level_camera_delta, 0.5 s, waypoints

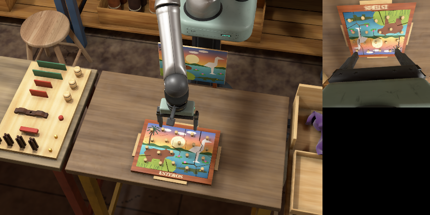R -7 1339 874, 1 100 0, -99 1 16, 110. Base. Camera 1480, -4 81 58, 100 5 0

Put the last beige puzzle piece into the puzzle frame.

R498500503501500501500 B500501500
